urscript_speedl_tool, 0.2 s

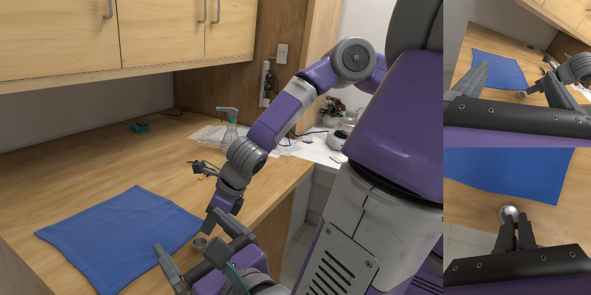R -15 470 587, -37 93 8, 23 1 97, 11. L -31 299 349, -54 7 84, 80 -26 54, 94. Camera 1279, 2 40 92, 100 -4 0

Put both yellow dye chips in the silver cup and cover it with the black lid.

speedl(in_tool([0.049, -0.045, 0.051, 0.00, 0.00, 0.00]), a=5) # right
rq_move(255) # right
speedl(in_tool([0.000, 0.000, 0.000, 0.00, 0.00, 0.00]), a=5) # left
rq_move(0) # left
